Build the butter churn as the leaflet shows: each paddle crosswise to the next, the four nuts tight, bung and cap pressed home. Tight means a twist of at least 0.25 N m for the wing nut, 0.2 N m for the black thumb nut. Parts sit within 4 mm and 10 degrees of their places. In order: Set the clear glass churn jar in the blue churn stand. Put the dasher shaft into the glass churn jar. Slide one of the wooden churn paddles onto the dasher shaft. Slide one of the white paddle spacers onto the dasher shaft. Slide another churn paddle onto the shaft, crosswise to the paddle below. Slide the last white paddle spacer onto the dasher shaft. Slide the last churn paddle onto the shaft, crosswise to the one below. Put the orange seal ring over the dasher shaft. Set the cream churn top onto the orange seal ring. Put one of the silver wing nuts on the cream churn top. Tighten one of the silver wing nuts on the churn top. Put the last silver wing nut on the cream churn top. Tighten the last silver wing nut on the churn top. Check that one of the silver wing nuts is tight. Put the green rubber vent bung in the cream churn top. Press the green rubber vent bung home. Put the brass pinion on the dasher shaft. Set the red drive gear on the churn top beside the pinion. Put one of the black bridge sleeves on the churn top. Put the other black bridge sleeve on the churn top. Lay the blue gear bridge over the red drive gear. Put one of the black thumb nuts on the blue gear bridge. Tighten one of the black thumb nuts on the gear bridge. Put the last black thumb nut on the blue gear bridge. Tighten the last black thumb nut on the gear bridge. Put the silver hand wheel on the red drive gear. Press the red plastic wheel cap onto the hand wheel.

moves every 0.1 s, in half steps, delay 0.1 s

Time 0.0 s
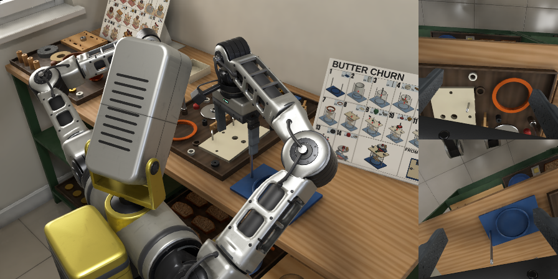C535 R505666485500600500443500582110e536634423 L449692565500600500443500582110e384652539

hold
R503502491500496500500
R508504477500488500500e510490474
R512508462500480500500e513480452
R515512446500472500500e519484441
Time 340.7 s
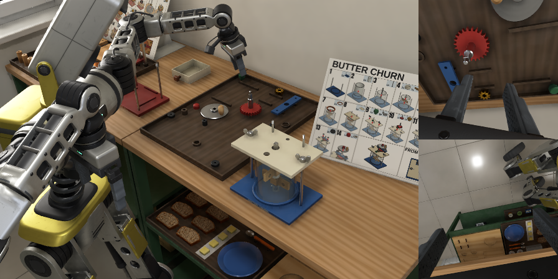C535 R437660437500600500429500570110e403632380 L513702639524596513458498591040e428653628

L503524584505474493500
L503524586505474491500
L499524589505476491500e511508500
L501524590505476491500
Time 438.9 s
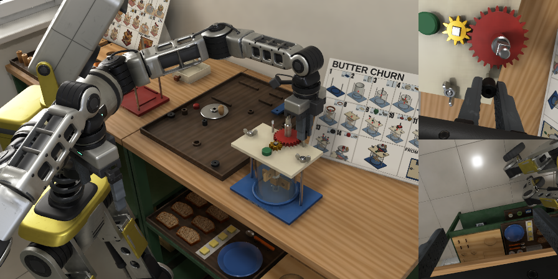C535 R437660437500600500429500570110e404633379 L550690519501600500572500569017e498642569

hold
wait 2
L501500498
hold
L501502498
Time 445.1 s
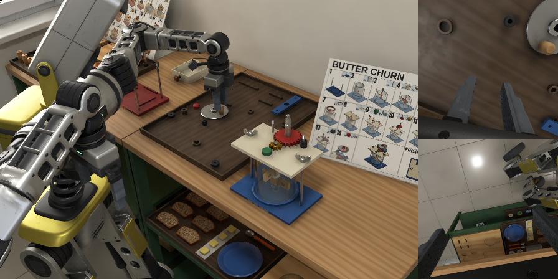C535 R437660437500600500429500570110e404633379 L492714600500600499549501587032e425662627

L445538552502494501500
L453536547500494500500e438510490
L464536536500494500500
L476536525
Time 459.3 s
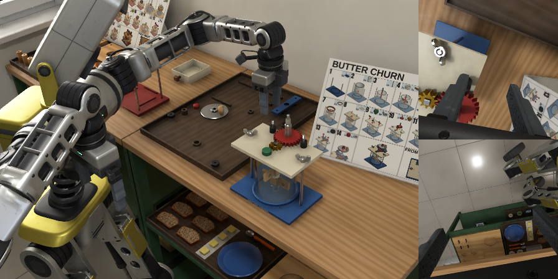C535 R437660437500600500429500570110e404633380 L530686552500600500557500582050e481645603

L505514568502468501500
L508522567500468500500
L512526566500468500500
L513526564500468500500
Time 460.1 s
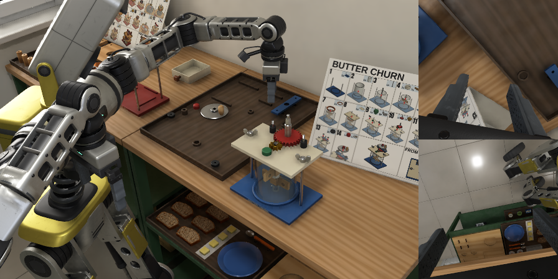C535 R437660437500600500429500570110e404633380 L535695582499600500511500599050e471651613

L509522563501468498500
L510522565500468500500
L513526564500468500500e492498505
L512528562500468500500
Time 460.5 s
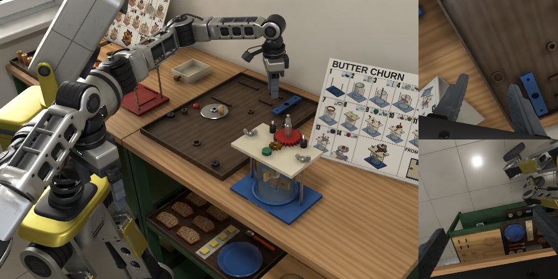C535 R437660437500600500429500570110e404633379 L537701596499600500486500599050e468652615

L514532560500468500500
L517534559501468498500
L521536554503470499500
L522536551502470501500
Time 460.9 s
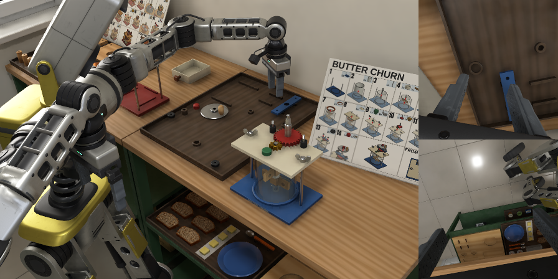C535 R437660437500600500429500570110e404633379 L541708609499600500462500593050e469653614

L525536549500468500500
L524536551501468498500
L523536549501468498500
L522536546501470498500
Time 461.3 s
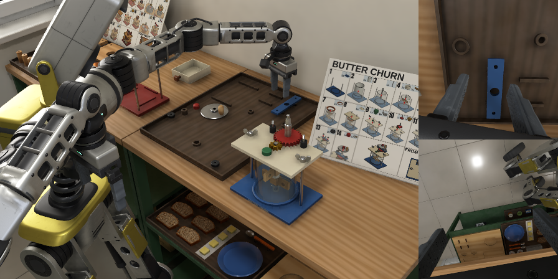C535 R437660437500600500429500570110e404633379 L546716620499600500441500580050e476655609

L518544538500474500500
L514550531502480501500
L508548518503490499500
L500540506
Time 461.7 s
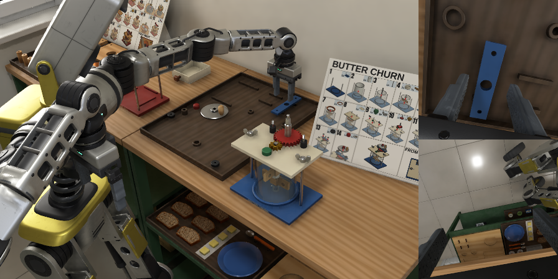C535 R437660437500600500429500570110e404633379 L549727627499600500429499571050e483660602

L497522501
L500506500500500500500
hold
L500500500
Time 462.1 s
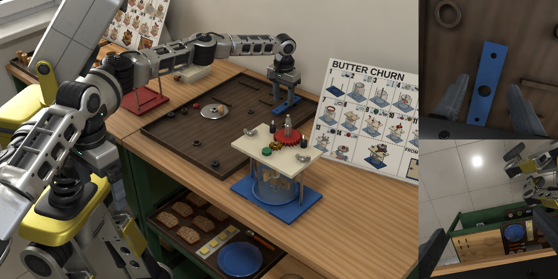C535 R437660437500600500429500570110e404633379 L549730627500600500429500571050e483662601

L499500502500500500494
L500504500
L501510498
L500512500
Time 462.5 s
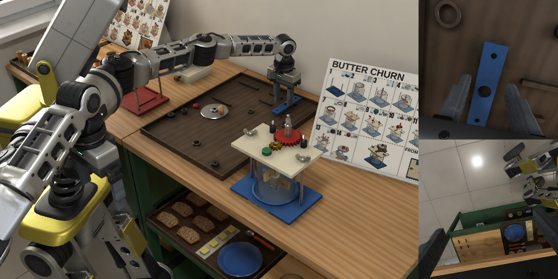C535 R437660437500600500429500570110e404633379 L549731627500600500429500571044e483662601

L500510500
L500510500
L500510500
L500510500
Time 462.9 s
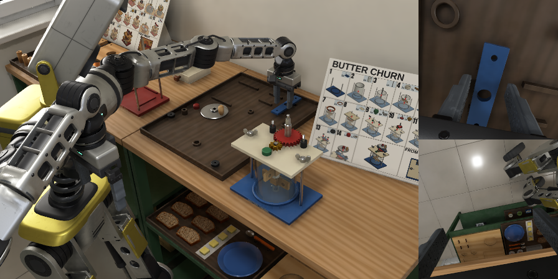C535 R437660437500600500429500570110e404633379 L549733627500600500429500571044e484664600

L500510500
L500512500
L500512500
hold
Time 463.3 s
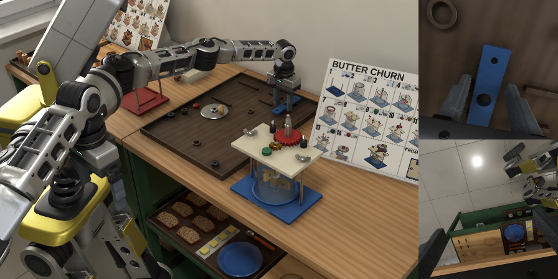C535 R437660437500600500429500570110e404633379 L549736627500600500429500571044e485665598

L501502498
hold
hold
L499500502500502500492
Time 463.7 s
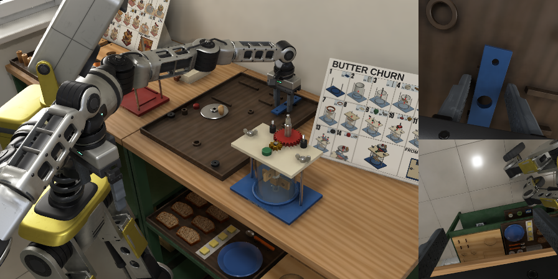C535 R437660437500600500429500570110e404633379 L549736627500600500429500571044e485665598

hold
L500500500500500500492
hold
L500500500500500500492
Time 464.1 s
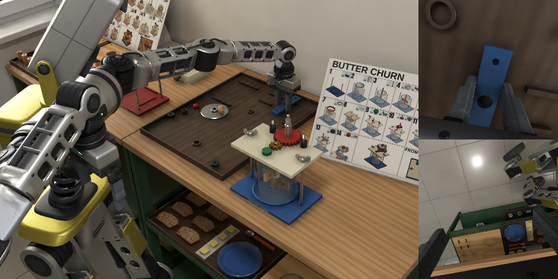C535 R437660437500600500429500570110e404633379 L549736627500600500430500571031e485665598

hold
hold
hold
L500482500500500500492
L499462497
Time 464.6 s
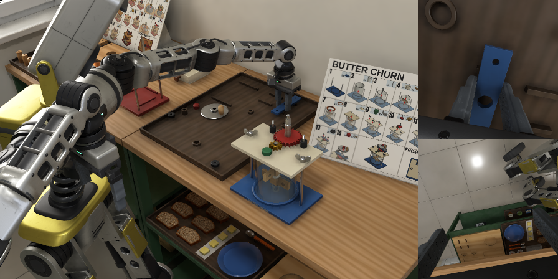C535 R437660437500600500429500570110e404633379 L549734627499600500430500571030e484665599

L496444488500502500500
L491434478500506500500
L481438465500514500500
L468446454500522500500
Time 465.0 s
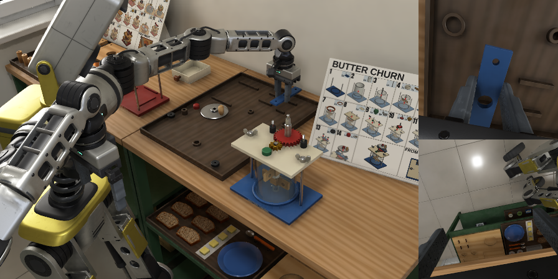C535 R437660437500600500429500570110e404633379 L547722622500600501434499575030e477657608

L463450444500526500500
L461450439498528499500
L461452437497528501500
L463454438499528502500
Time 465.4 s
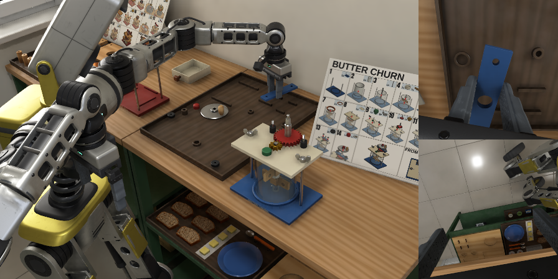C535 R437660437500600500429500570110e404633379 L538711610500600501451500587030e466654616

L465458438499528502500
L467458439497528501500
L474458442498530499500
L485460441500532500500
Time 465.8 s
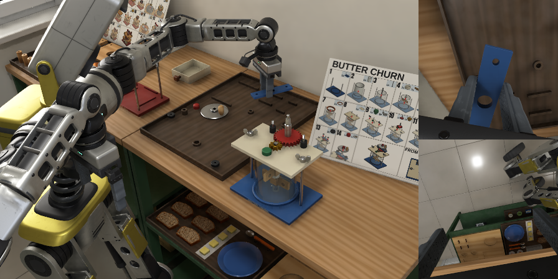C535 R437660437500600500429500570110e404633379 L531702596500600500471500596030e463653619

L494460440499532502500
L498458440499532502500
L500458441500532500500e526486482
L503458439500532500500
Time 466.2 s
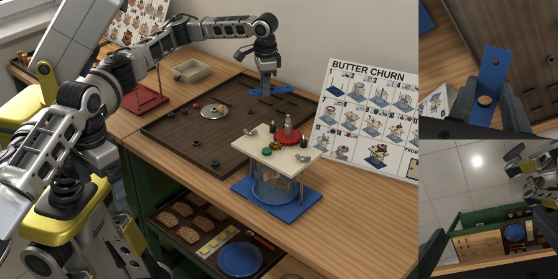C535 R437660437500600500429500570110e404632379 L530693583500600501495499600030e467652616

L500458441500532500500
L496460441500532500500
L496458441498532499500
L496458441498532499500
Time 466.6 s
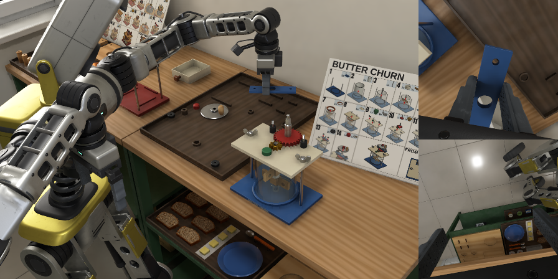C535 R437660437500600500429500570110e404632379 L530683570500600500520500598030e474649611

L500462436500532500500e532478469
L506470432500532500500
L515478429500532500500
L521486425500530500500
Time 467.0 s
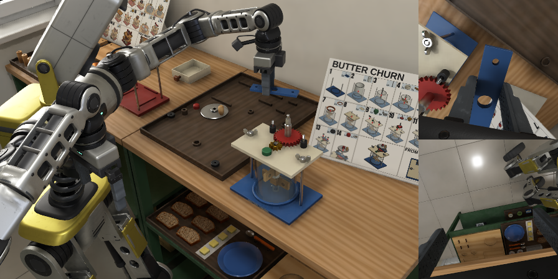C535 R437660437500600500429500570110e404632379 L531677555500600500544500590030e482645602

L524490423500530500500
L524492423498532499500
L521494425498532499500
L519498430500530500500e526486446
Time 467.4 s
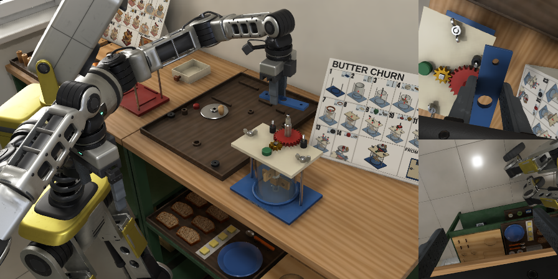C535 R437660437500600500429500570110e404632379 L536675538499600500564500577030e491643589

L513506452500522500500
L507510475499510497500
L501508492
L500502500500500500500
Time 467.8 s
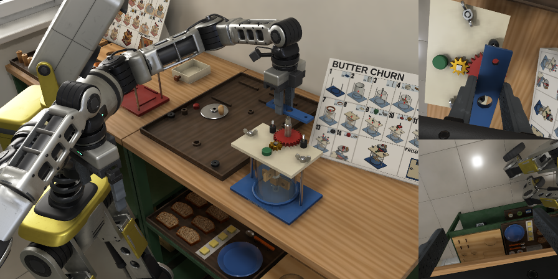C535 R437660437500600500429500570110e404633379 L538677531500600500572500569030e493642584

L500500500
hold
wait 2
L500500500
L499504502
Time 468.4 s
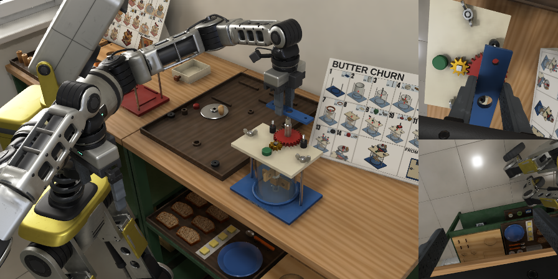C535 R437660437500600500429500570110e404633379 L538677531499600500572500569030e493642584

L499508502
L497510501
L497510501
L497510501
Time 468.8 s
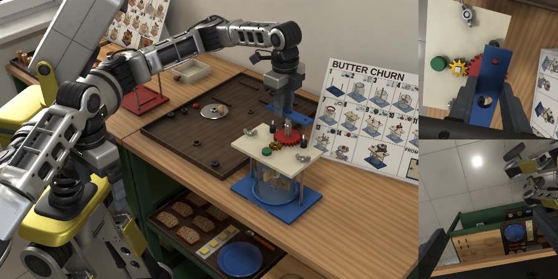C535 R437660437500600500429500570110e404633379 L537679531499600500572500570030e493643585

L497510501
L497510501
L499510502
L499508502
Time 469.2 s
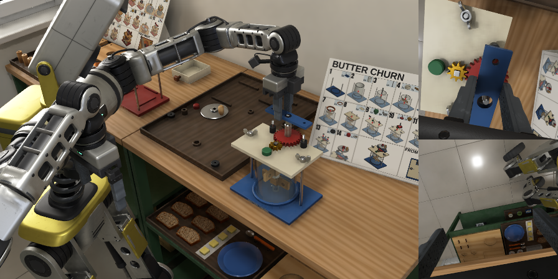C535 R437660437500600500429500570110e404633379 L537682532499600500572500570030e493645586

L497508501
L498510499
L498510499
L499506502
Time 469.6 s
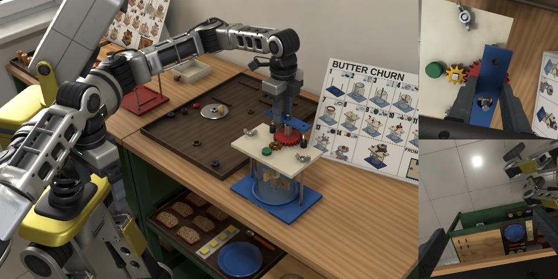C535 R437660437500600500429500570110e404633379 L537684532499600500572500570030e493646586

hold
hold
hold
L500500500
L500502500
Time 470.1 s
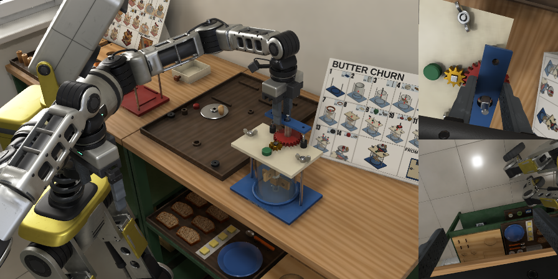C535 R437660437500600500429500570110e404633379 L537685532499600500572500570030e493646587

L500502500
L500502500498500499500
L500504500
L499504502
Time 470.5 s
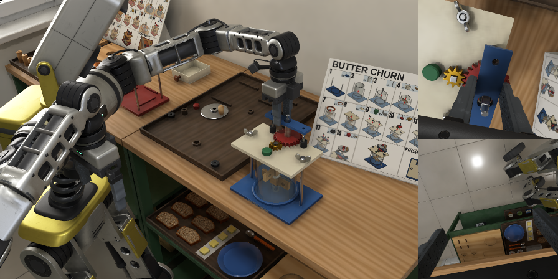C535 R437660437500600500429500570110e404633379 L537686532500600500572501570030e493646587

L502504501
L500506500
L499508502
L500496500
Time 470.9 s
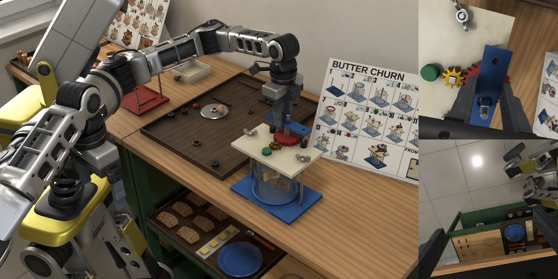C535 R437660437500600500429500570110e404633379 L537688532500600500572500569030e492647587

hold
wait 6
L498500499
L500502500
hold
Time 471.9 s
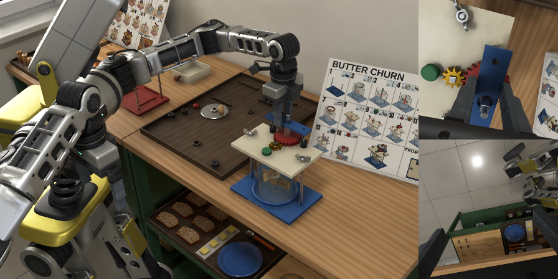C535 R437660437500600500429500570110e404633379 L537687532500600500572500570030e493647587

L500504500
L500504500
L500506500
L501506498
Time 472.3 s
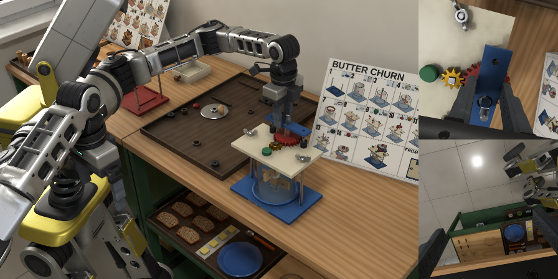C535 R437660437500600500429500570110e404633379 L537688532500600500572500570030e493647587

L499506497
L498504499
L499504502
L499504502
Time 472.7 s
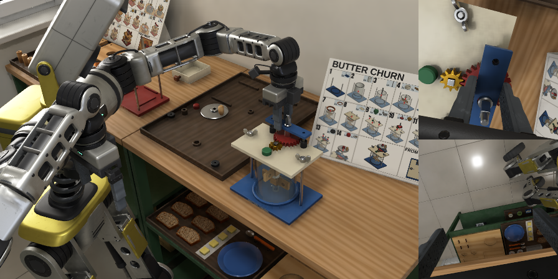C535 R437660437500600500429500570110e404633379 L537690532500600500572500570030e493648587

L497504501
L497504501
L497506501
L500506500
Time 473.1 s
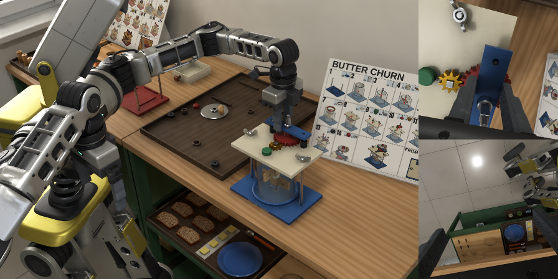C535 R437660437500600500429500570110e404633379 L537691532500600499572500570030e492649588

L500496500500500500500
hold
hold
hold
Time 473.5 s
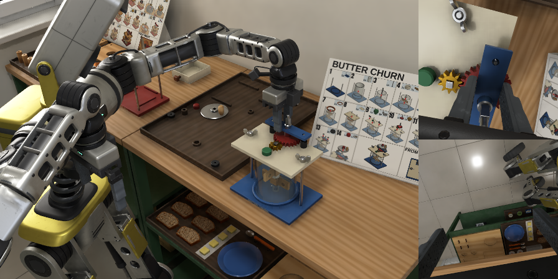C535 R437660437500600500429500570110e404633379 L537691532500600499572500570030e492648588

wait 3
L497500501
L497502501
L497504501
L499504502
L499506502
L499506502
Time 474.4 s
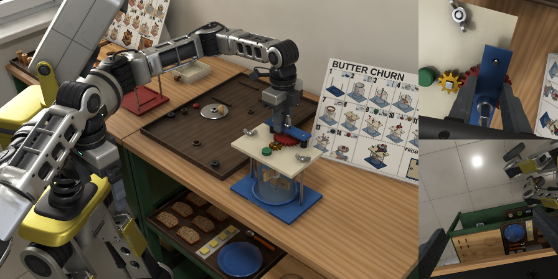C535 R437660437500600500429500570110e404633379 L537692532500600499572500570030e492649588

L499506502
L497508501
L500498500
L499498502
hold
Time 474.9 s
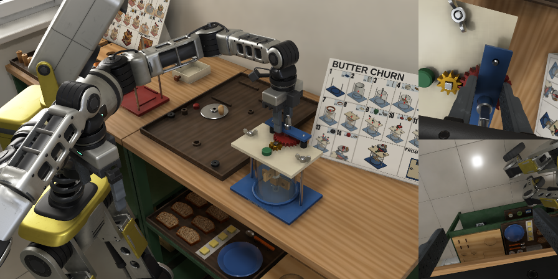C535 R437660437500600500429500570110e404633379 L537692532500600500572500570030e492649588

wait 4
L497500501
hold
L498500499
hold
hold
L498502499
L498504499
L498506499
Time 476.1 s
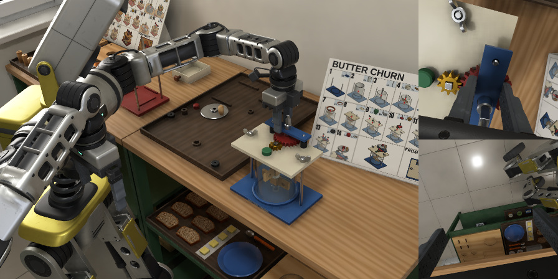C535 R437660437500600500429500570110e404633379 L537692532500600500572500570030e492649588

L500498500
hold
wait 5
L499500497
L499502497
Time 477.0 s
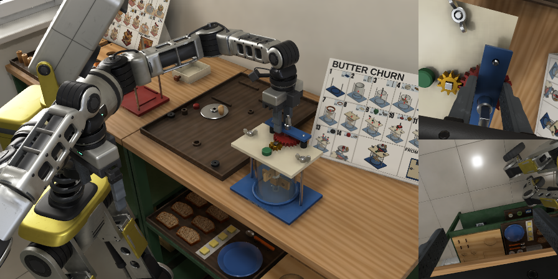C535 R437660437500600500429500570110e404633379 L537692532500600499572500570030e492649588

hold
L500502500
L501502498
L501502498
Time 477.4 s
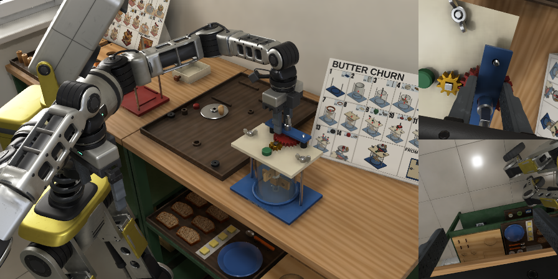C535 R437660437500600500429500570110e404633379 L537693532500600500572500570030e493649588

L500502500
L500502500
L501502498
L501502498
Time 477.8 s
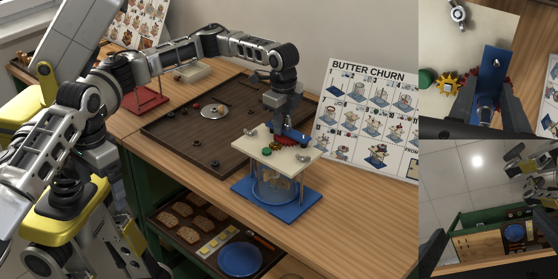C535 R437660437500600500429500570110e404633379 L537693532500600500572500570030e493650588

L501502498
L501502498
L501502498
hold
hold
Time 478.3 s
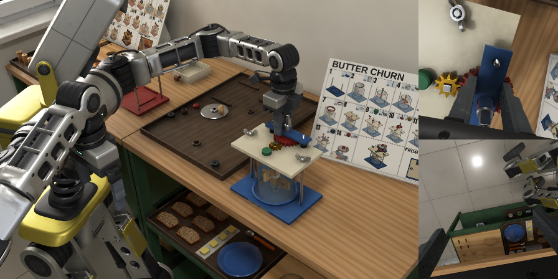C535 R437660437500600500429500570110e404633379 L537694532500600500572500570030e493650587

L501504498
hold
L501502498
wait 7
L500500500
hold
hold
hold
L500500500500500500515
L500500500500500500512
hold
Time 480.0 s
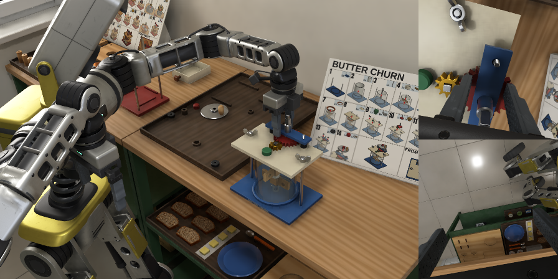C535 R437660437500600500429500570110e404633379 L537694532500600500572500570042e493650588

hold
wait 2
L499484502
L494468504
L477460515500492500500
